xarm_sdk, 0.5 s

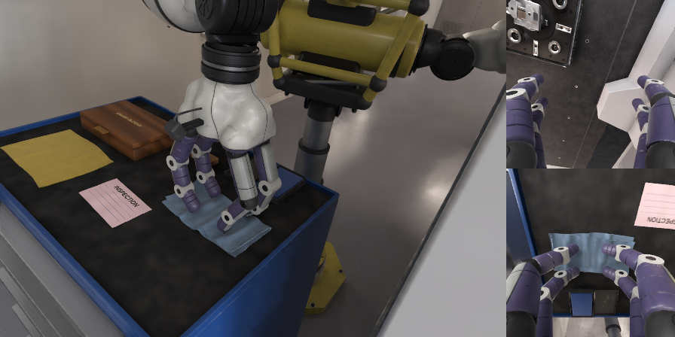R 815 -9 25, 1 -1 -100, -24 -97 0, 48, tips 29 -37 234, 29 36 233, -29 40 233, -29 -39 234. L 517 868 134, 0 0 -100, 0 -100 0, 202, tips 29 117 235, 29 -117 234, -29 -117 234, -29 117 234. Camera 1250 206 417, -79 -29 -54, -40 91 10
right.set_servo_cartesian([815.0, -9.1, 25.4, 179.8, -0.7, -13.7])
right.set_gripper_position(201)
right.move_thumb(29.3, -37.3, 233.6)
right.move_index(29.5, 36.0, 233.4)
right.move_middle(-29.5, 40.4, 233.5)
right.move_ring(-29.5, -39.4, 233.6)
left.set_servo_cartesian([517.1, 867.6, 133.6, -180.0, 0.0, 0.0])
left.set_gripper_position(850)
left.move_thumb(29.5, 116.9, 234.5)
left.move_index(29.5, -116.9, 234.5)
left.move_middle(-29.5, -116.9, 234.5)
left.move_ring(-29.5, 116.9, 234.5)

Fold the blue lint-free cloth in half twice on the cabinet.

right.set_servo_cartesian([818.8, -12.6, 52.2, 179.7, -0.1, -13.6])
right.set_gripper_position(156)
right.move_thumb(29.3, -33.8, 233.4)
right.move_index(29.5, 29.3, 233.7)
right.move_middle(-29.5, 33.1, 233.2)
right.move_ring(-29.5, -31.6, 234.0)
left.set_servo_cartesian([517.3, 867.3, 133.6, -180.0, 0.0, 0.0])
